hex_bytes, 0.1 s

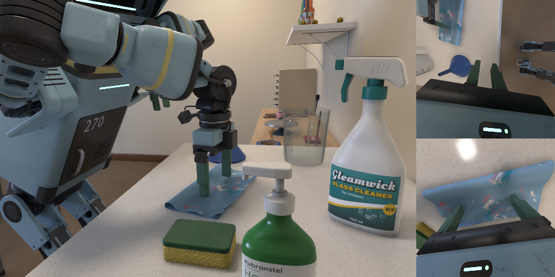R 10 238 583, 0 100 1, 44 -1 90, 105. L -134 96 804, 18 93 -32, -85 31 42, 24. Camera 261, -1 24 97, 100 3 0

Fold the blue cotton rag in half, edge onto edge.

81F80880E7FE8019030C3800800800800800800C70
